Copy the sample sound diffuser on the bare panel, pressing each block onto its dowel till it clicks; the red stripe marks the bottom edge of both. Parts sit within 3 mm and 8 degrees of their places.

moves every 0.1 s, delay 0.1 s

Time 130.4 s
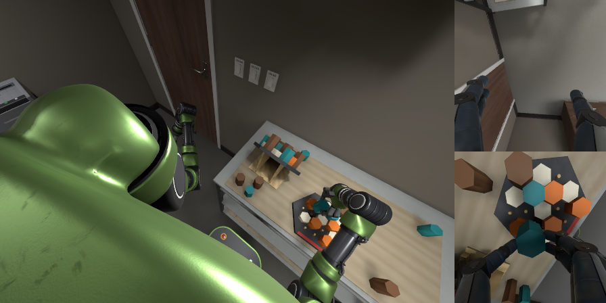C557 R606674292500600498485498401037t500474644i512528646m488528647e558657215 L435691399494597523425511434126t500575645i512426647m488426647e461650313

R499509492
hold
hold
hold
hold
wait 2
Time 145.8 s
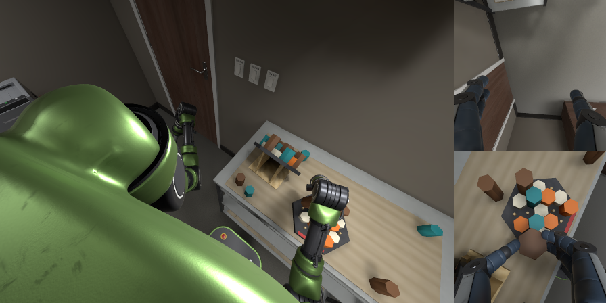C557 R597667297532594490484495401035t500477643i512526646m488531647e554657214 L435691399494597523425511434126t500575645i512426647m488426647e461650313

R500502501497501494500
R500503502497502493500
hold
R500501500499501497500
hold
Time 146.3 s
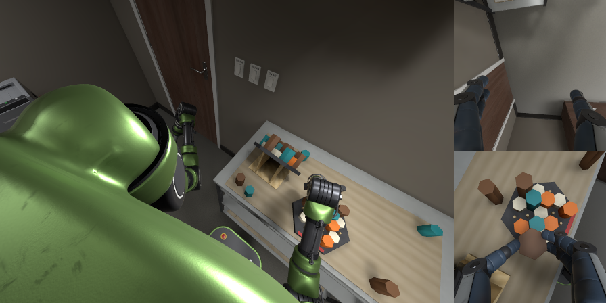C557 R597668298538592486482493402035t500477643i512526646m488531647e554657214 L435691399494597523425511434126t500575645i512426647m488426647e461650313

hold
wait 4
R500500499
R499501499498499501500
R499503499
R500505499
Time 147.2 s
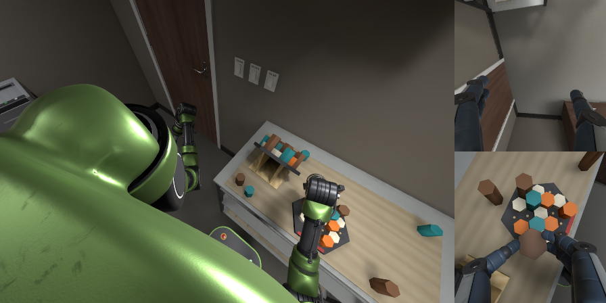C557 R597668298539591485482492402035t500477643i512526646m488531647e554657215 L435691399494597523425511434126t500575645i512426647m488426647e461650313

R500506499
R500507499
R500507498
R500508498
R500508498
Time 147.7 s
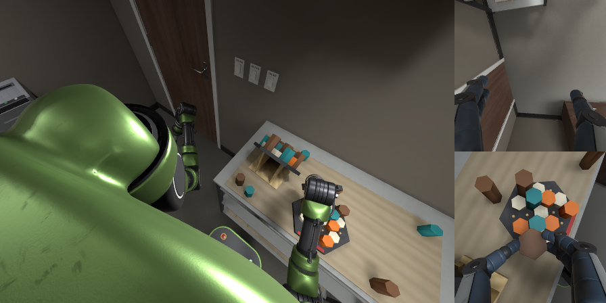C557 R597671298538591484482491402035t500477643i512526646m488531647e554657214 L435691399494597523425511434126t500575645i512426647m488426647e461650313

R500507498
R500507498
R500507498
R500507498
R500507499
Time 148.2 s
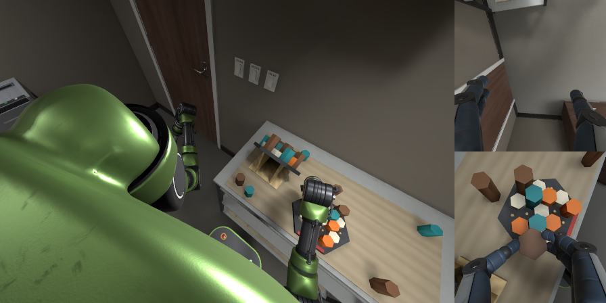C557 R597674298538591484482491402035t500477643i512526646m488531647e553657212 L435691399494597523425511434126t500575645i512426647m488426647e461650313

R500507499
R500507499
R501507499
R501507499
R501507499
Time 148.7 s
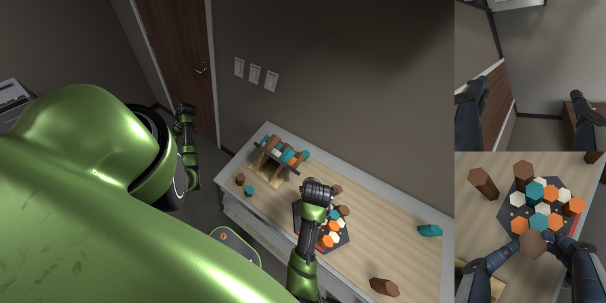C557 R597677298538591484482491402035t500477643i512526646m488531647e553657211 L435691399494597523425511434126t500575645i512426647m488426647e461650313

R501507499
R501507499
R500507499
R500507498
R500507498
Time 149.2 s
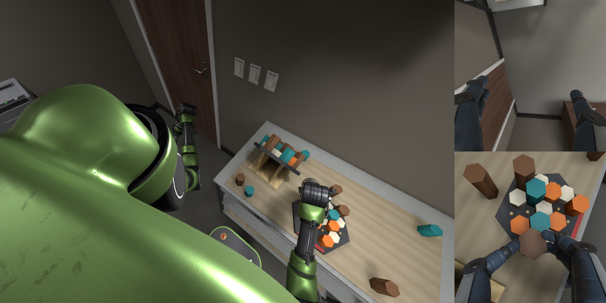C557 R597680298538591484482491402035t500477643i512526646m488531647e553657210 L435691399494597523425511434126t500575645i512426647m488426647e461650313

R500507498
R500507498
R500508498
R500510498
R500500499
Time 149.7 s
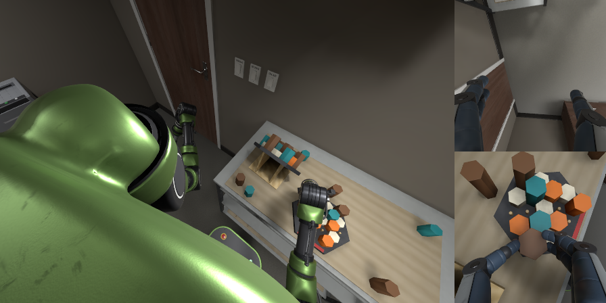C557 R597682298539591485482491402035t500477643i512526646m488531647e553657210 L435691399494597523425511434126t500575645i512426647m488426647e461650313

hold
hold
R501500498
hold
hold
